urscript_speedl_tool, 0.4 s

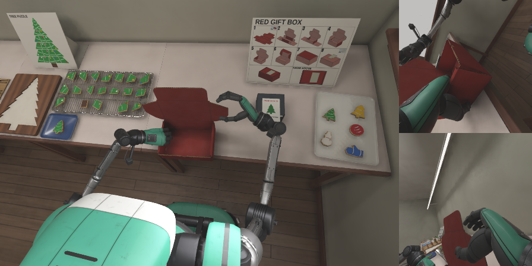R -7 732 393, -99 16 0, -10 -62 78, 54, tips 15 13 124, 21 81 125, 4 81 125, -13 82 122, -27 84 109. L -282 942 363, 10 90 43, -99 3 16, 3, tips 14 -40 123, 20 -58 124, 3 -58 125, -13 -58 121, -27 -58 109. Base. Camera 1764, -11 92 38, 99 12 0

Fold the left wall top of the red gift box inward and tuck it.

speedl(in_tool([-0.037, 0.081, 0.061, 0.29, -0.04, -0.14]), a=5) # right
rq_move(112) # right
set_thumb([0.000, 0.000, 0.000]) # right
set_index([0.000, 0.000, 0.000]) # right
set_middle([0.000, 0.000, 0.000]) # right
set_ring([0.000, 0.000, 0.000]) # right
set_little([0.000, 0.000, 0.000]) # right
speedl(in_tool([0.000, 0.000, 0.000, 0.00, 0.00, 0.00]), a=5) # left
rq_move(255) # left
set_thumb([0.000, 0.000, 0.000]) # left
set_index([0.000, 0.000, 0.000]) # left
set_middle([0.000, 0.000, 0.000]) # left
set_ring([0.000, 0.000, 0.000]) # left
set_little([0.000, 0.000, 0.000]) # left
set_base([0.000, 0.000, 0.000])
